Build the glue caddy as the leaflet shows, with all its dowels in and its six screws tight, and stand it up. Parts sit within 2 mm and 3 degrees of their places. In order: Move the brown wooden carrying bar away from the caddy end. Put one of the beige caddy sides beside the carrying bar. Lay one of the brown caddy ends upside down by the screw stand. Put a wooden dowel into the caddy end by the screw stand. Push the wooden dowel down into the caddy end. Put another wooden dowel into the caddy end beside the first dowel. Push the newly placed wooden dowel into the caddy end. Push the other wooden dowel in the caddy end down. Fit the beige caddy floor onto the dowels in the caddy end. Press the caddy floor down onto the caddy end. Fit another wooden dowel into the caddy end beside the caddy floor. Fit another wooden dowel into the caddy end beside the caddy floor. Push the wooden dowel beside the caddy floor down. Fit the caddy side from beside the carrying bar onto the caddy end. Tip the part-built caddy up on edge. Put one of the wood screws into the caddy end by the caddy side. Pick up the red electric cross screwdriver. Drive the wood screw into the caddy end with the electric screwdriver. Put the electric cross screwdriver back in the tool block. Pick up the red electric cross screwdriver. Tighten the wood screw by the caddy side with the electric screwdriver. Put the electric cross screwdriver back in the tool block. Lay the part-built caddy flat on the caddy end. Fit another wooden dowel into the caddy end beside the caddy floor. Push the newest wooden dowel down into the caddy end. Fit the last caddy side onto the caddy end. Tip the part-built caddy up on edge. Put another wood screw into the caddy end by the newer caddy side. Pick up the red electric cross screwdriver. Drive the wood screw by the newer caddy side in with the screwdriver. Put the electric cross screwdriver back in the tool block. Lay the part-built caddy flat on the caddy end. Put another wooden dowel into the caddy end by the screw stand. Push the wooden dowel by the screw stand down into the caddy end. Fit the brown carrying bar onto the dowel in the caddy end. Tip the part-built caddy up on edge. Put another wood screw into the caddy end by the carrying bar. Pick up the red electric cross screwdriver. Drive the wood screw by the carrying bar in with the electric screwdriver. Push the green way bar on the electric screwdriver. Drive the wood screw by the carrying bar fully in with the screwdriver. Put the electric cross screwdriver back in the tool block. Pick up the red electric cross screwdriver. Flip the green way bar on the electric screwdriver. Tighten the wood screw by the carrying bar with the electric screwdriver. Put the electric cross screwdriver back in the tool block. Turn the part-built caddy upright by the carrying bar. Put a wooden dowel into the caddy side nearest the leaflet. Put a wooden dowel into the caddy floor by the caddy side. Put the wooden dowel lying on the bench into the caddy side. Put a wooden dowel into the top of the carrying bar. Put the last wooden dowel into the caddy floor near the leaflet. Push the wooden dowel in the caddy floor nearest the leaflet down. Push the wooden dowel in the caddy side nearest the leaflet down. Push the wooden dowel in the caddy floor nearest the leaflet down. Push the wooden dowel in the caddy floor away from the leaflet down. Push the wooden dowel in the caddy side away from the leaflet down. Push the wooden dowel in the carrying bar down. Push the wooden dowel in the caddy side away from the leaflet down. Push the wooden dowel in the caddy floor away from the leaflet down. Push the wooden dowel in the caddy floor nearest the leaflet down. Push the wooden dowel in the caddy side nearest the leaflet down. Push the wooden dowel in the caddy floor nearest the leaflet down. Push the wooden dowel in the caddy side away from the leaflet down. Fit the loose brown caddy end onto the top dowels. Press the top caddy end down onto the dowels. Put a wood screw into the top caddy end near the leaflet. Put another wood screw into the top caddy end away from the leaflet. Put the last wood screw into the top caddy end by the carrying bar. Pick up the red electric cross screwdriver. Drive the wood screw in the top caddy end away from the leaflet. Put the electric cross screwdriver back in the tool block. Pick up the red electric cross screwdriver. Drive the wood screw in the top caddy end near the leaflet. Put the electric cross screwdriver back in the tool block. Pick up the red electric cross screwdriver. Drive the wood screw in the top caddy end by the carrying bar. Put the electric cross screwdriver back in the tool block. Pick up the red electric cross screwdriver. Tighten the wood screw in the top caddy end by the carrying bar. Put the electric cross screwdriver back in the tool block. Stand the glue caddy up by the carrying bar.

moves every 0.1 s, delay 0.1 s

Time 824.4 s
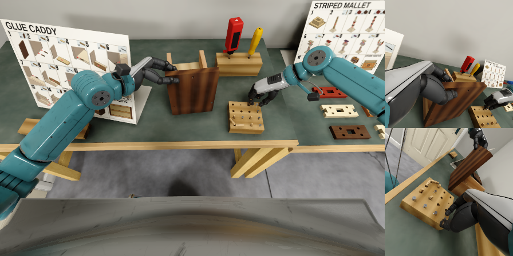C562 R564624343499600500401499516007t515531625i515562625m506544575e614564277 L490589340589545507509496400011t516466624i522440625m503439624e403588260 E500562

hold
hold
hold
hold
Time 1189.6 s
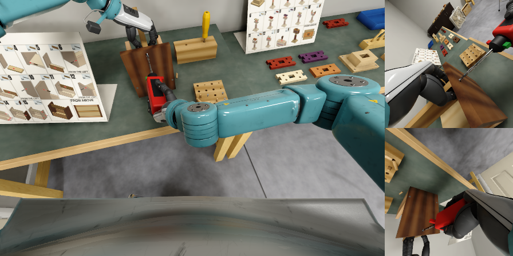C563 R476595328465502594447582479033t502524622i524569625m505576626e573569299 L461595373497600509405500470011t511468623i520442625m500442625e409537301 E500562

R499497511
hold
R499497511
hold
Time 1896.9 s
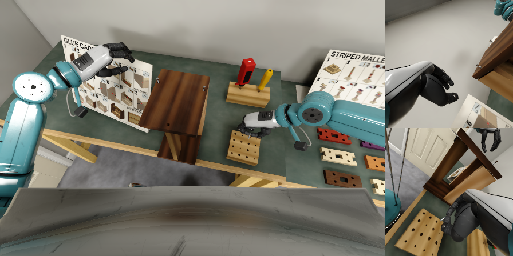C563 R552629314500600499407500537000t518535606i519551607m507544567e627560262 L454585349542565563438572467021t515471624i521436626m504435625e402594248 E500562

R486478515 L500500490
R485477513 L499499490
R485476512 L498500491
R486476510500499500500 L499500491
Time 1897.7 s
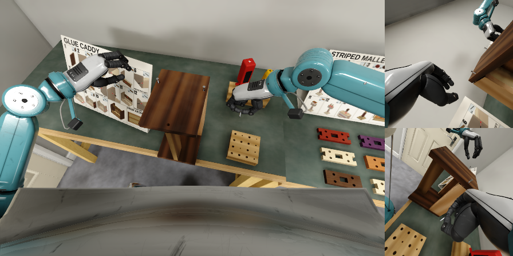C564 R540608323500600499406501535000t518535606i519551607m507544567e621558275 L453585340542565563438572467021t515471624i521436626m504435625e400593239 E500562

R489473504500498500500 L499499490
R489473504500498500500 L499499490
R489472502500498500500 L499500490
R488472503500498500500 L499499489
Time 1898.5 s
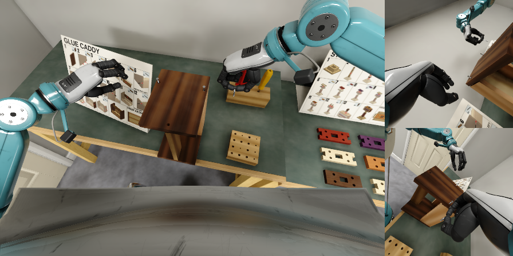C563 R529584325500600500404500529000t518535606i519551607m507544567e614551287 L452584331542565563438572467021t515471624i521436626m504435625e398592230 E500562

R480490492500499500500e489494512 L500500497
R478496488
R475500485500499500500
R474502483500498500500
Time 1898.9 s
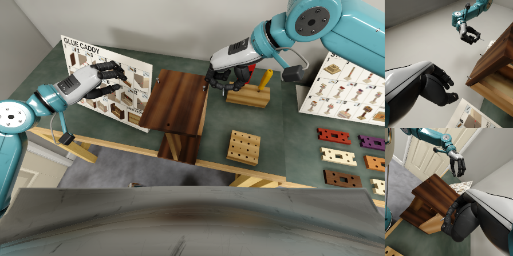C564 R519581320500600500404500528000t518535606i519551607m507544567e608550292 L452584331542565563438572468021t515471624i521436626m504435625e398592229 E500562

R474501483
R474501483500499501500
R474502484
R475502485500499500500
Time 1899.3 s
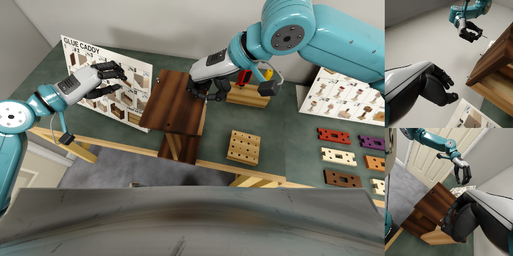C564 R508582313500600500403500526000t518535606i519551607m507544567e600551297 L452584331542565563438572468021t515471624i521436626m504435625e398592229 E500562

R475501485500499500500
R475502485500498500500
R475503486
R475504489
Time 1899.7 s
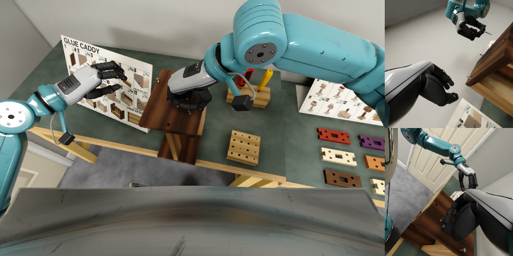C564 R497583307500600500403500524000t518535606i519551607m507544567e590553301 L452584331542565563438572468021t515471624i521436626m504435625e398592229 E500562

R475505491
R478506495
R482506499500499501500
R488506500
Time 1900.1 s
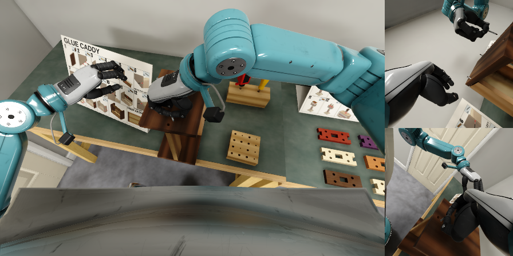C562 R484586303500600500403500525000t518535606i519551607m507544567e578555302 L447585330542565563438572468021t515471624i521436626m504435625e393593229 E500562

R492505500
hold
hold
R500500500
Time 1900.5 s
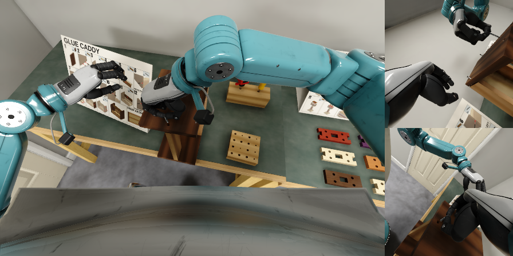C563 R486587304499600500403499523000t518535606i519551607m507544567e580556304 L452584331542565563438572468021t515471624i521436626m504435625e398592229 E500562

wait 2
R500502500
R500503500500500499500
R500503500
R500502500
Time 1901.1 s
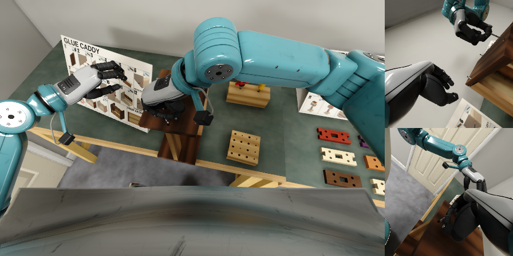C563 R486587304500600500403500523000t518535606i519551607m507544567e579556304 L452584331542565563438572468021t515471624i521436626m504435625e398592229 E500562

R501503499
R501503499
R500502500
R500501501
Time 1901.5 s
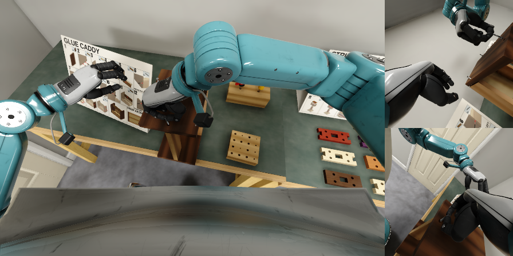C563 R486589304500600500403500523000t518535606i519551607m507544567e580557304 L452584331542565563438572468021t515471624i521436626m504435625e398592229 E500562

R500502500
R500503500
R500503501
R501503501
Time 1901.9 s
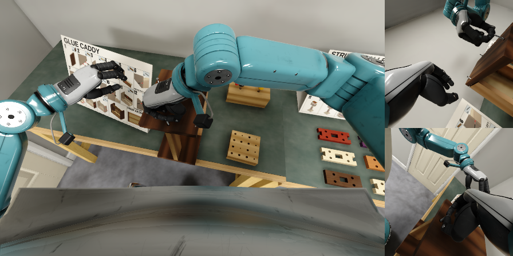C563 R486590304500600500403500523000t518535606i519551607m507544567e580557303 L452584331542565563438572468021t515471624i521436626m504435625e398592229 E500562

R501504500
R500504499
hold
hold
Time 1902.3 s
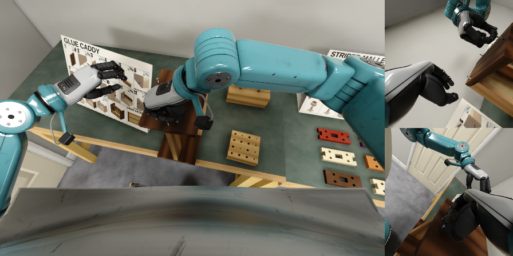C563 R486591304500600500403500523000t518535606i519551607m507544567e580558303 L452584331542565563438572468021t515471624i521436626m504435625e398592229 E500562

hold
R501502500
R501503500
R502503500
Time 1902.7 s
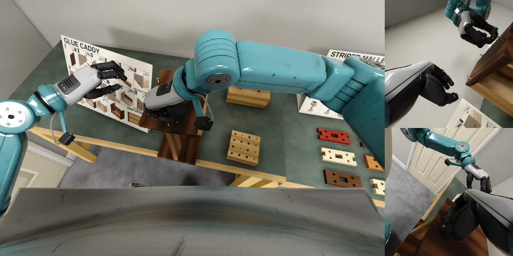C563 R486592304500600500403500523000t518535606i519551607m507544567e580558303 L452584331542565563438572468021t515471624i521436626m504435625e398592229 E500562

R501504500
R501504501
R500504501
R500504501
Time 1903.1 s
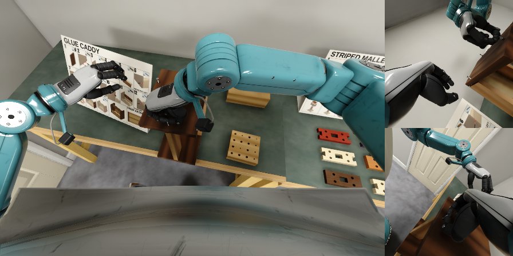C562 R482595303500600500403500524000t518535606i519551607m507544567e576560300 L447585330543565563438572468021t515471624i521436626m504435625e393593229 E500562

R500504500
hold
hold
hold
Rt500501500
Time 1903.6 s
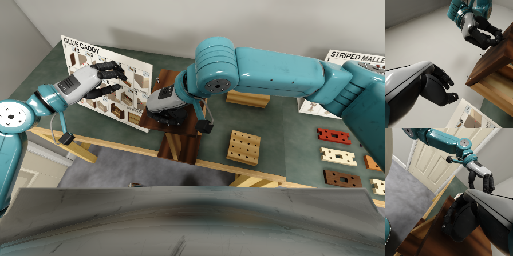C563 R486594304500600500403500523000t518535606i519551607m507544567e581560302 L452584331542565563438572468021t515471624i521436626m504435625e398592229 E500562

Rt500501500i500499500
Rt500499500i500501500
Rt500498500i500502500
Rt500497500i500503500
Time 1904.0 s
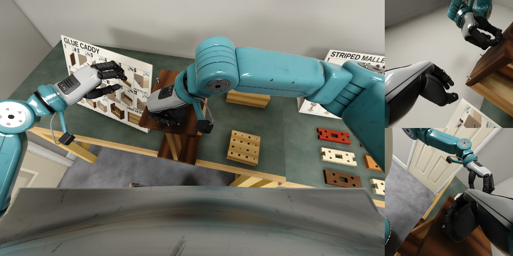C563 R486594304500600500403500523000t518534606i519552607m507544568e581560302 L452584331542565563438572468021t515471624i521436626m504435625e398592229 E500562

hold
Rt500499500i499505500m500500502
Rt500502500m500500504
Rt500497500i499509500m500500502
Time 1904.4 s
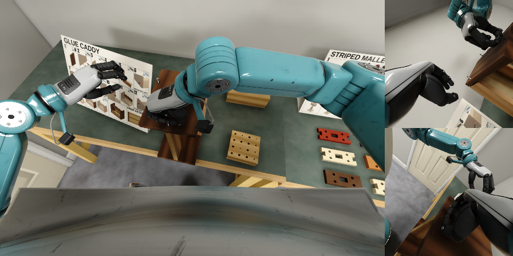C563 R486594304500600500403500523002t518533606i519557607m507544570e581560302 L452584331542565563438572468021t515471624i521436626m504435625e398592229 E500562

Rt500497500i499507501m499500502
Rm499500502
Rm500500504
Rm500500502
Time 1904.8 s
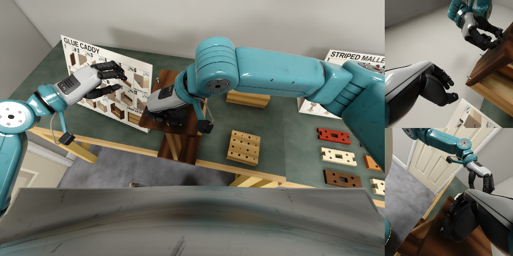C563 R486594304500600500403500523008t518530606i518564608m506543573e581560302 L452584331542565563438572468021t515471624i521436626m504435625e398592229 E500562

Rm500500502
R500499500
R500496500
R500493500
R499490500
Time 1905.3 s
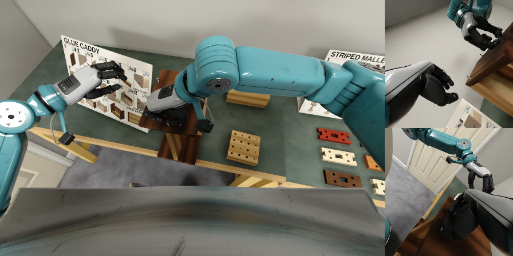C563 R486593304500600500403500523008t518530606i518564608m506543574e581559302 L452584331542565563438572468021t515471624i521436626m504435625e398592229 E500562

R499488500e499490504
R500486500
R501488500
hold
